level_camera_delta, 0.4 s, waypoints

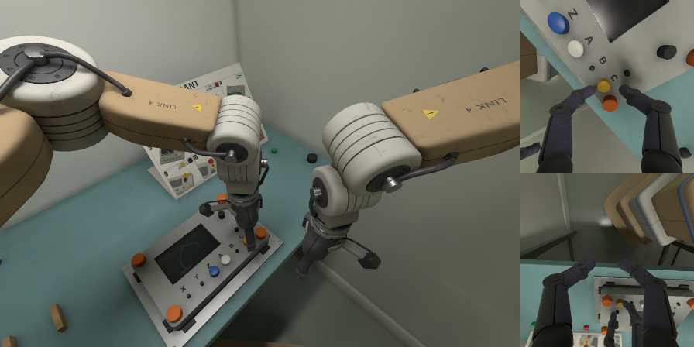R 108 456 189, 0 100 0, -69 0 -72, 34, tips 0 -26 146, 0 25 147. L -32 488 270, 0 100 0, -27 0 96, 35, tips 0 26 146, 0 -26 149. Base. Camera 563, 0 72 69, 100 0 0

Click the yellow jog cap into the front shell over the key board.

R500500500500500500500t500500500i500500500 L502514495500500500499t500500500i500501498 B500500500
